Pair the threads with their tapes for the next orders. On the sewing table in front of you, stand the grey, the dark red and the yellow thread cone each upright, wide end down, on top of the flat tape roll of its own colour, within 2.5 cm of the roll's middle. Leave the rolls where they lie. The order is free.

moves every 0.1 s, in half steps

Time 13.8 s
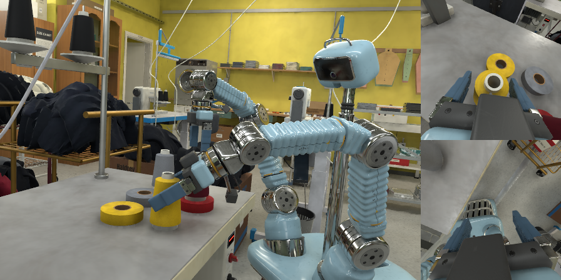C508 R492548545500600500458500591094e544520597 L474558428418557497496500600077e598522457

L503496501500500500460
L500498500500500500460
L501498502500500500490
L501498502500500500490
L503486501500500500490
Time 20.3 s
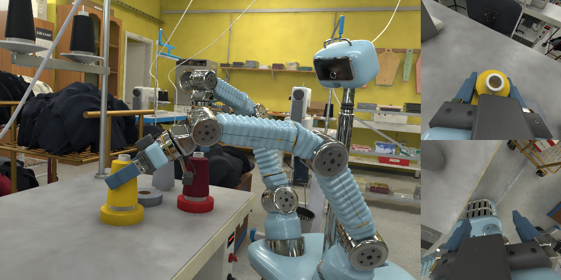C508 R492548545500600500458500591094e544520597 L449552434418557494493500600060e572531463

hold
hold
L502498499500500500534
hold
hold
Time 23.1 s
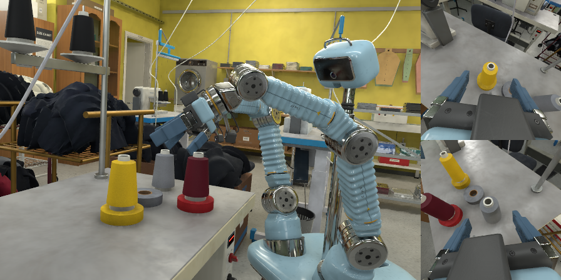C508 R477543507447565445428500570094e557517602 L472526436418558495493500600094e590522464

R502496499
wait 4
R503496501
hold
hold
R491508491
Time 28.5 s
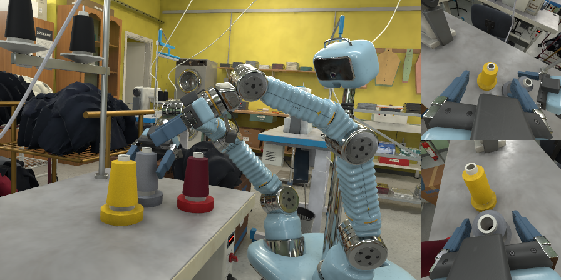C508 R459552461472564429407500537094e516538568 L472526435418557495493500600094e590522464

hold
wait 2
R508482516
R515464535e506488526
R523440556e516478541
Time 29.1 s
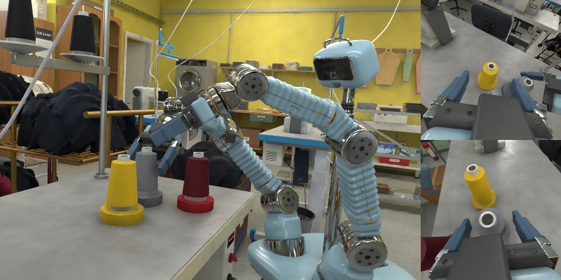C508 R461549464472564429407500537094e517536571 L472526435418557495493500600094e590522464

R527426569e524472544
R529420573e528472544
R527426567e527478536
R523442551e520484523
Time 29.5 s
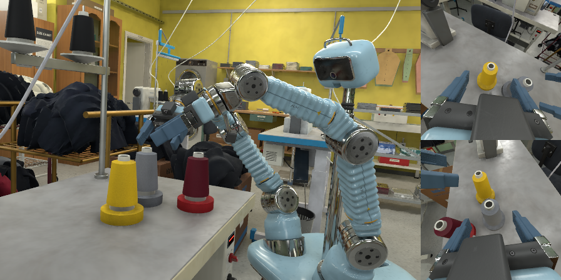C508 R466534478472564428407500537094e523530580 L472526435418557495493500600094e590522464

R515458535e513490513
R508478516e504496503
Re499500498
R503498501
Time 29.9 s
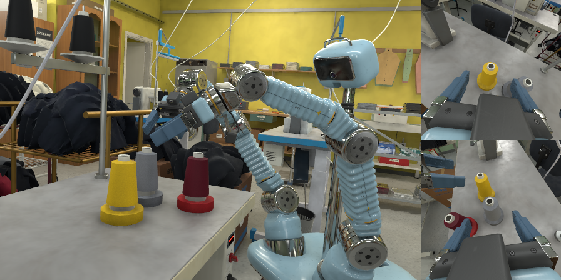C508 R468529482472564429407500537094e525529582 L472526435418557495493500600094e590522464

hold
hold
hold
hold
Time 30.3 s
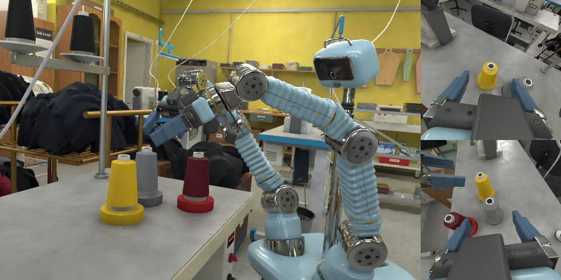C508 R468529482472564429407500537094e525529582 L472526436418557495493500600094e590522464

hold
hold
hold
hold
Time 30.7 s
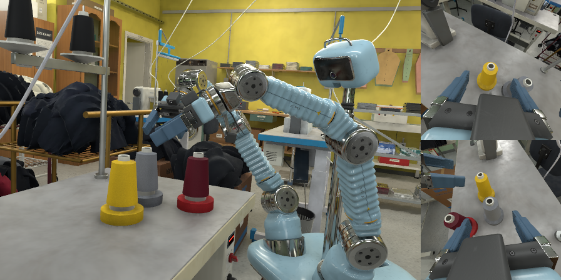C508 R468529482472564429407500537094e525529582 L472526436418557495493500600094e590522464

done
